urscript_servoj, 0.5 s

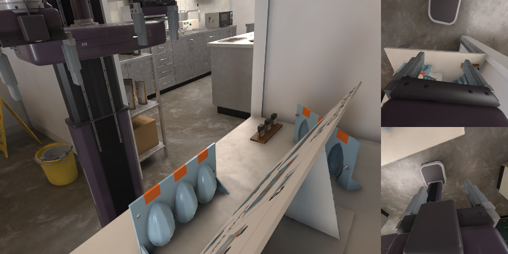R joints 12 9 23 125 0 23 -12, 332 -247 285, 0 0 -100, 0 -100 0, 94. L joints -32 4 15 131 0 30 32, 283 52 329, 0 0 -100, 0 100 0, 94. Torso joints 930. Base. Camera 826 -350 388, -67 60 -44, 69 72 -7
servoj([0.2152, 0.1594, 0.4067, 2.1769, 0.0025, 0.3993, -0.2175]) # right
rq_move(0) # right
servoj([-0.5544, 0.0713, 0.2574, 2.2904, -0.0002, 0.5238, 0.5545]) # left
rq_move(0) # left
set_torso([0.930])
set_base([0.000, 0.000, 0.0000])

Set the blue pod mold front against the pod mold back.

servoj([0.2148, 0.1510, 0.4080, 2.1861, 0.0011, 0.3954, -0.2158]) # right
servoj([-0.5582, 0.0629, 0.2581, 2.2992, -0.0015, 0.5206, 0.5594]) # left
set_base([0.072, -0.020, -0.2328])
